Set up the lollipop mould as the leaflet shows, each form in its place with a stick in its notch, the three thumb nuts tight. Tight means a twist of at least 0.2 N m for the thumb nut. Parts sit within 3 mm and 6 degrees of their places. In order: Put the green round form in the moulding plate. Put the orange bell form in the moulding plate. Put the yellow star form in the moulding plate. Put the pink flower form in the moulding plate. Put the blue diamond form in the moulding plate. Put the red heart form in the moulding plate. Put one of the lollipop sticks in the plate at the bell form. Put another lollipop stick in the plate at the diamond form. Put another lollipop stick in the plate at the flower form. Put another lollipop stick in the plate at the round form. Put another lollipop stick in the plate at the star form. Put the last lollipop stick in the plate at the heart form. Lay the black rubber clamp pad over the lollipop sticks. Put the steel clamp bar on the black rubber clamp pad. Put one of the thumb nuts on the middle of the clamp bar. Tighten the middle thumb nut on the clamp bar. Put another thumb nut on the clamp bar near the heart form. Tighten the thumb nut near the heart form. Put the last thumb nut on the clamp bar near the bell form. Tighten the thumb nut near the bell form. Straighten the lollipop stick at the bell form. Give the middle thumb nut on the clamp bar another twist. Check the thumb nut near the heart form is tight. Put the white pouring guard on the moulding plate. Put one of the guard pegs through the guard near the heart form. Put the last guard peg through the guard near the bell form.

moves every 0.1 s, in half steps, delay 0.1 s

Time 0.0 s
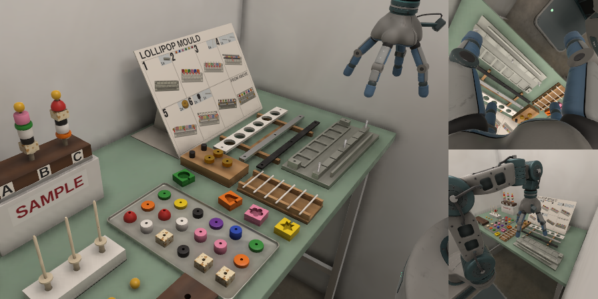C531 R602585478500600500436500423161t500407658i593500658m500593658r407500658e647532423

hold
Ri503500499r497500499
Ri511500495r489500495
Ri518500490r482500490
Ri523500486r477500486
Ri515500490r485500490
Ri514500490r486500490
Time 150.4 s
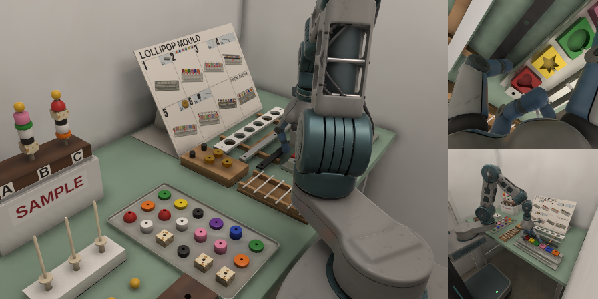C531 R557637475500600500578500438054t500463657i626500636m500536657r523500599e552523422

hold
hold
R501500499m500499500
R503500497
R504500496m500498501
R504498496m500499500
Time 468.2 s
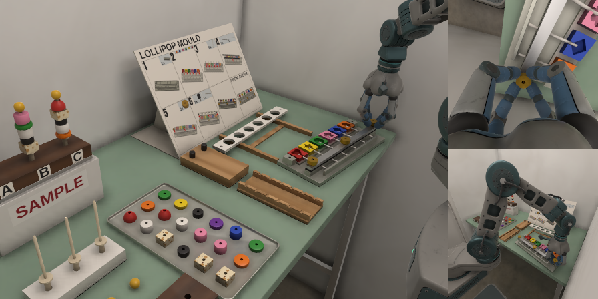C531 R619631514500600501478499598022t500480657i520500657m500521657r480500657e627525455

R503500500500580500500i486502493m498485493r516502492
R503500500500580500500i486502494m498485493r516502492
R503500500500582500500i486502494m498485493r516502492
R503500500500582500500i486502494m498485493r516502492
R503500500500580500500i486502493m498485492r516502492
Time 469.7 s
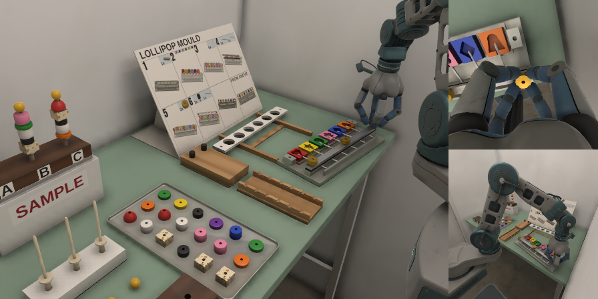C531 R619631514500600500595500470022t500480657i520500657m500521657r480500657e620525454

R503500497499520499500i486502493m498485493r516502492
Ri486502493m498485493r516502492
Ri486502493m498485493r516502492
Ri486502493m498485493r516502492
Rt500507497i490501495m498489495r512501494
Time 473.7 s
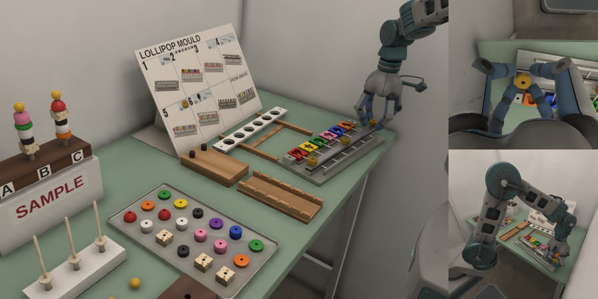C531 R619631514500600500405500468037t500472657i528500657m500528658r472500657e634526456

R500500500500426500500
R500500500500450500500
R500500500500472500500
R500500500501488501500
hold
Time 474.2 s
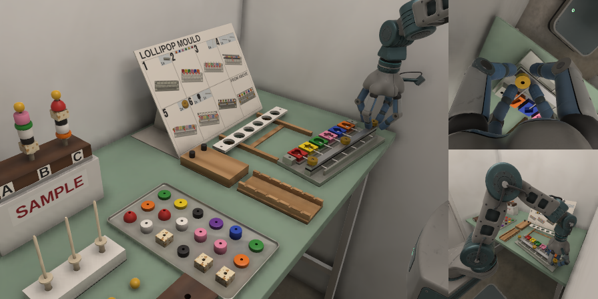C531 R619631514500600500427500432037t500472657i528500657m500528658r472500657e635526456

R500498500500500500500
hold
hold
Rt500505500i495500500m500494500r504500501
hold
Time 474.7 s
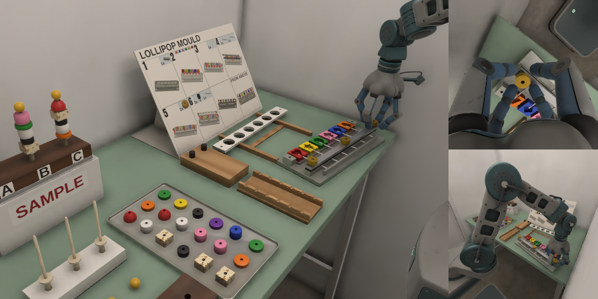C531 R619631514500600500427500432037t500472657i528500657m500528658r472500657e635526456

Rt500505500r504500500
Rt500505500i495500500m500494500r506500500
Rt500505500i495500500m500494500r506500500
Rt500505500i495500500m500494500r505500500
Rt500500499i495500500m500500499r500500499
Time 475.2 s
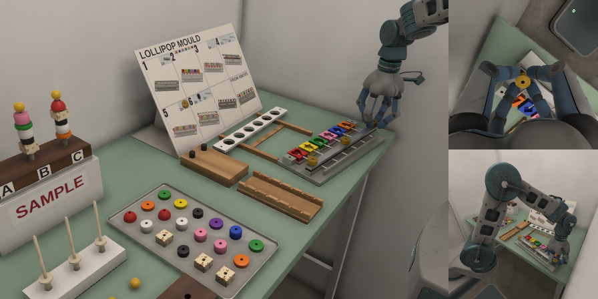C531 R619631514500600500427500432022t500479658i521500657m500520658r479500658e635526456

Rt500503499i498500499m500495498r504500498
Rt500506498i494500497m500490496r510500496
Rt500507497i492500496m500488495r512500495
Ri492500496
R500500500500502500500
R500500500500518500500r510500496
R500500500500538500500
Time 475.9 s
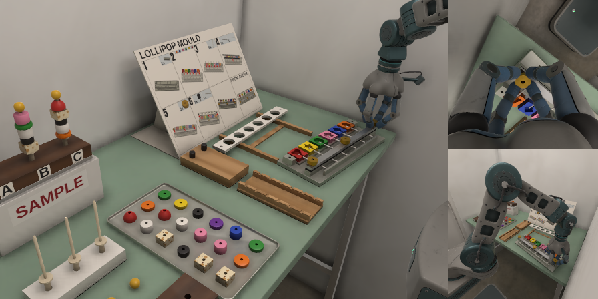C531 R619631514500600500423500436020t500480657i519500657m500519658r480500658e635526456

R500500500500554500500
R500500500500566500500
R500500500500574500500t500507497i491500496m500487494r512500495
R500500500500578500500t500508497i489500495m500486493r513500494
R500500500499580499500r514500494
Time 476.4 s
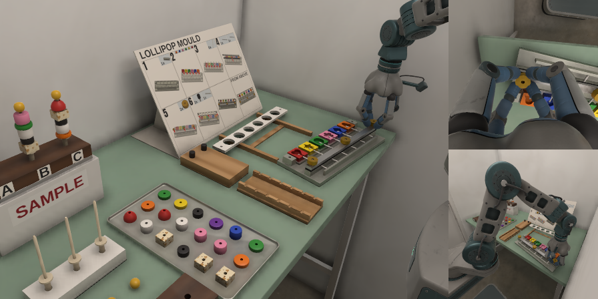C531 R619631514499600500401499485020t500480657i519500657m500519658r480500658e633526456

R500500500499580499500t500508496e496498501
R501500501500580500500
R503500500500580500500i489500494
R501500499500580500500
R503500500500582500500
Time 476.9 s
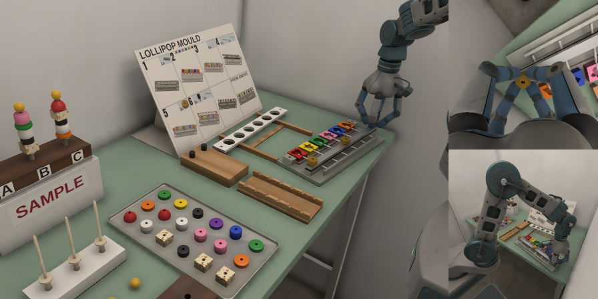C531 R619631514500600500417500556020t500481657i519500657m500519658r480500658e631525456

R503500500500582500500
R503500500499580499500
R503500500499580499500
R504500499500582500500
R504498499500582500500
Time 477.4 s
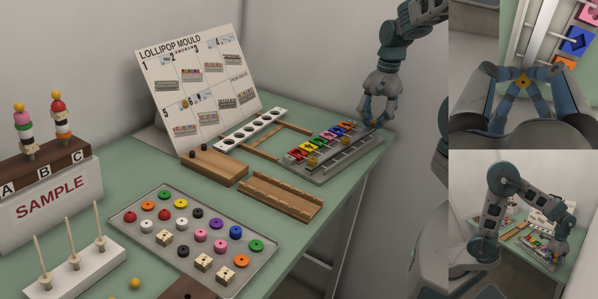C531 R619631514500600500485500599020t500481657i519500657m500519658r480500658e628525456

R503500500500580500500
R501500499500580500500
R501498499500580500500
R501500499500580500500
R503500497500580500500
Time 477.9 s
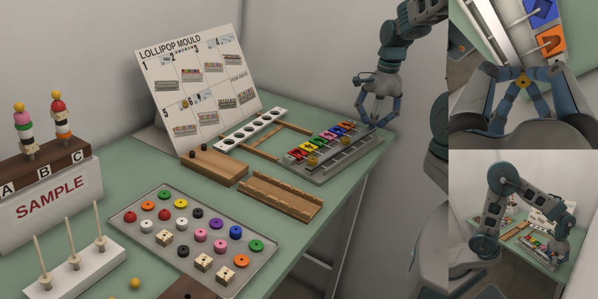C531 R619631514500600500550500587020t500480657i519500657m500519658r480500658e625525455

R501498499500580500500
R501498499500582500500
R501498499500582500500
R501498499500580500500
R501498499500580500500
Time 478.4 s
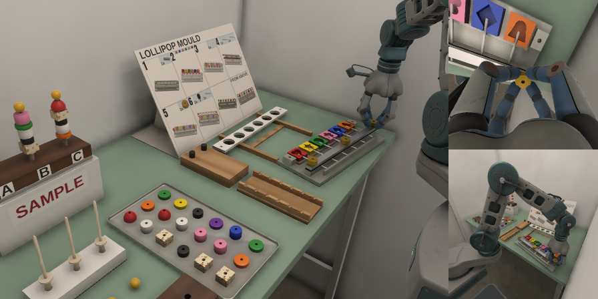C531 R619631514500600500596500529020t500480657i519500657m500519658r480500658e622525455

R501498499500578500500
R501498499500570500500
R501498499500562500500e500500500
R501498499500548500500
R501498499500534500500
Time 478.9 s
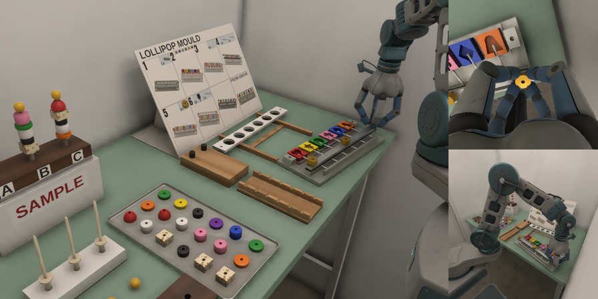C531 R619631514500600500594500465020t500480657i519500657m500519658r480500658e620525455

R501498499500520500500
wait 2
Rt500506497i491500496m500489495r510500495
Rt500502500i497500499m500496499r503500499
Rt500499500i501500500m500501500r499500500
Rt500497500i503500500m500503500r497500500
Rt500495499i505500499m500505499r495500499
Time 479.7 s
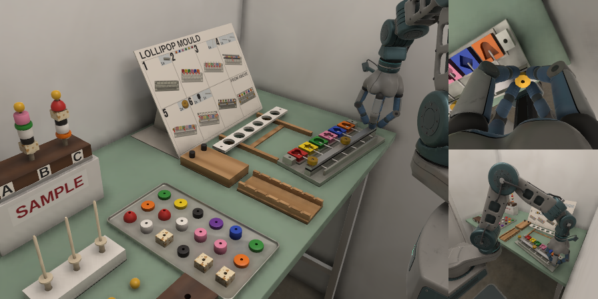C531 R619631514500600500589500454023t500478658i521500657m500520658r479500658e620525455

Rt500493499i508500500m500509499r492500499
Ri506500501m500507500r494500500
Rt500498501i503500501m500504500r497500500
Rt500500501
hold
hold
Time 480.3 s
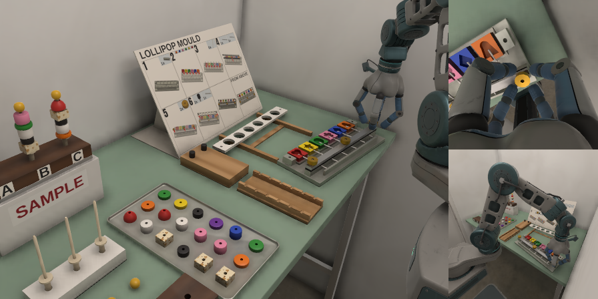C531 R619631514500600500589500454037t500472658i528500658m500528658r472500658e620525455

R500500500500480500500
R500500500500460500500
R500500500500446500500
R499500499500434500500
R499500499500420500500
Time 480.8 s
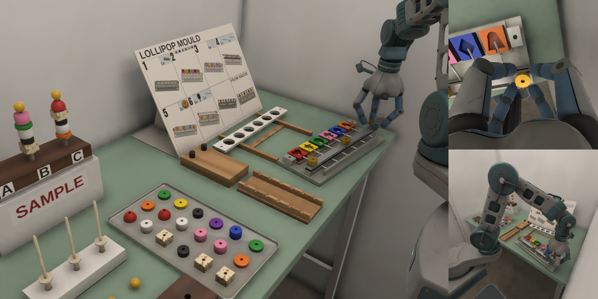C531 R619631514500600500600500491037t500472658i528500658m500528658r472500658e621525455

R500500500500410500500
R500500500500402500500
R500500500500394500500
R500500500500390500500
R500500500500390500500
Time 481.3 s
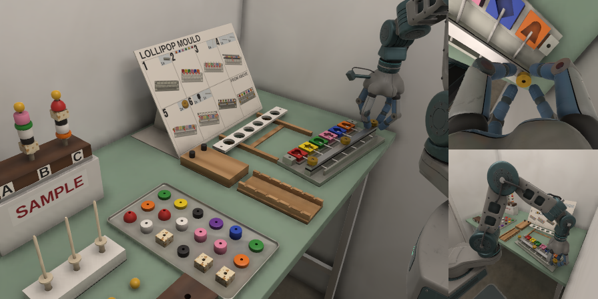C531 R619631514500600500574500567037t500472658i528500658m500528658r472500658e623525455

R500500500500390500500
R500500500500390500500
R500500500500390500500
R500500500500390500500e521502505
R500500500499390499500
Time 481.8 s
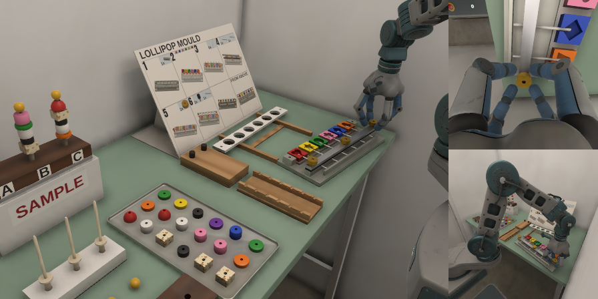C531 R619631514500600501471499596037t500472658i528500658m500528658r472500658e628525455

R500500500499390499500
R497500500500390500500
R500500500499390501500
R501498499500390500500
R500500500500392500500
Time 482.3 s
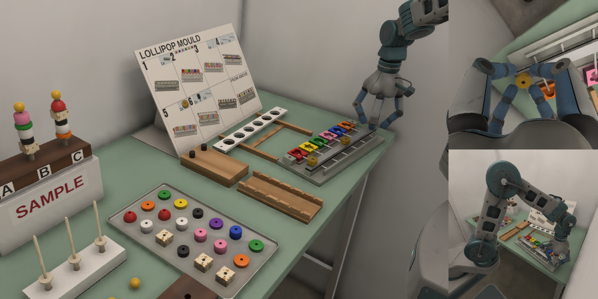C531 R619631514500600500406500535037t500472658i528500658m500528658r472500658e631525456

R500500500500394500500
R500500500500400500500
R500500500500412500500
R500500500500426500500
R500500500500450500500
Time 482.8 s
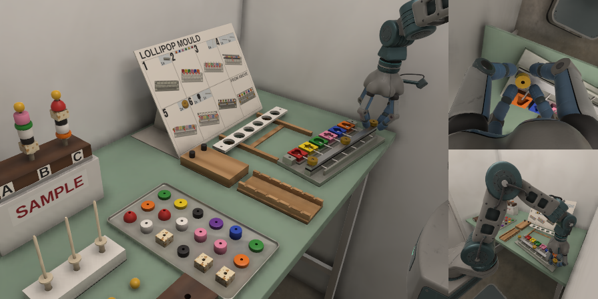C531 R619631514500600500418500442037t500472658i528500658m500528658r472500658e635526456

R500498500500472500500
R500498500500488500500
hold
hold
hold
Rt500506500i495500500m500495500r505500500
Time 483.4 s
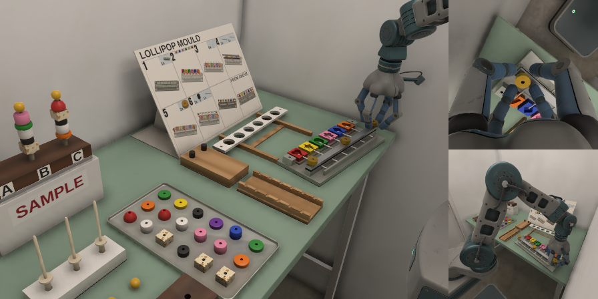C531 R619631514500600500427500432037t500472658i528500658m500528658r472500658e635526456

hold
Rt500506500i494500500m500495500r505500500
Rt500506500i494500500m500495500r505500500
Rt500506500i494500500m500495500r505500500
Rt500501500i494500500m500495500r501500500
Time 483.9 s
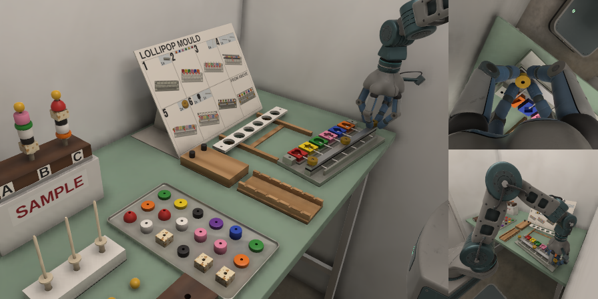C531 R619631514500600500426500432024t500480659i521500658m500522658r477500658e635526456

Rt500504498i496500498m500496498r505500498
Rt500507496i492500495m500491495r510500495
Rt500509495i490500494m500489494r513500494
Rt500507497i492500496m500491496r510500496
Ri492500496r510500496
R499500499500510500500m500491496
